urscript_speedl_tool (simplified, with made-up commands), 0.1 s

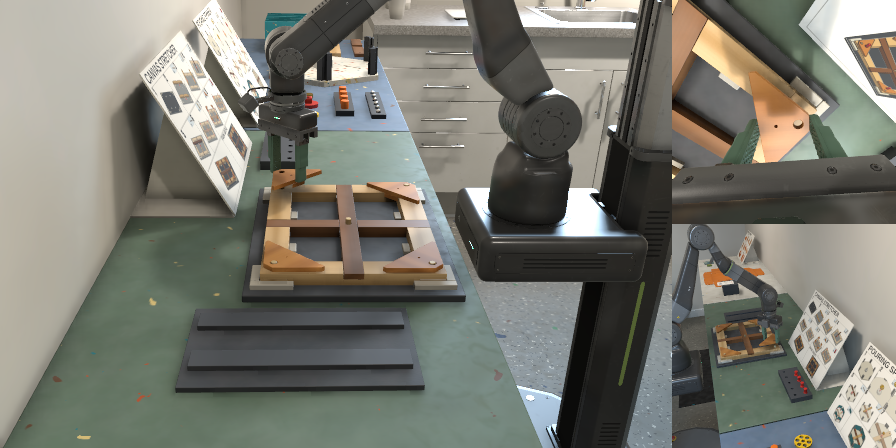R -81 473 1263, 0 100 0, -73 0 68, 58. Base. Camera 1396, 1 42 91, 100 -2 0

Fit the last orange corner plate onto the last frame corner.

speedl(in_tool([0.006, 0.005, 0.055, -0.02, -0.18, 0.00]), a=5)
rq_move(143)
set_base([0.000, 0.000, 0.00])
